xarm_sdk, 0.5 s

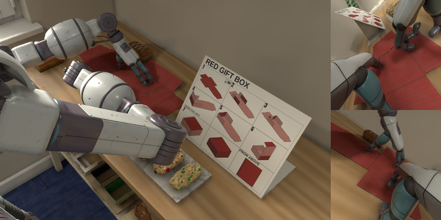R 557 87 1, 8 -1 -100, 98 -16 8, 29, tips 23 25 134, 24 94 136, 8 55 93. L 730 136 13, 18 2 -98, 2 100 2, 119, tips 18 18 150, 32 -149 145, 5 -159 148. Base. Camera -120 -759 938, 56 46 -68, 64 -77 0
right.set_servo_cartesian([557.2, 86.8, 1.5, 175.2, -0.1, 80.7])
right.set_gripper_position(205)
right.move_thumb(23.4, 25.0, 133.7)
right.move_index(24.4, 93.6, 135.9)
right.move_middle(8.1, 54.6, 93.0)
left.set_servo_cartesian([729.8, 135.5, 13.2, 178.8, 10.3, 178.9])
left.set_gripper_position(850)
left.move_thumb(17.8, 17.6, 150.1)
left.move_index(31.6, -148.9, 144.5)
left.move_middle(5.0, -158.6, 147.7)
base.move(0.0, 0.0, 0.0)

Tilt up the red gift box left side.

right.set_servo_cartesian([569.2, 85.0, -3.2, 174.1, 0.1, 80.8])
right.set_gripper_position(231)
right.move_thumb(24.5, 21.0, 135.7)
right.move_index(23.4, 93.6, 137.0)
right.move_middle(8.1, 53.8, 93.1)
left.set_servo_cartesian([730.9, 136.4, 0.6, 178.4, 9.8, 178.5])
left.move_thumb(19.4, 14.8, 151.3)
left.move_index(34.3, -158.0, 138.7)
left.move_middle(8.1, -155.3, 149.6)
base.move(-0.1, -0.1, 0.0)
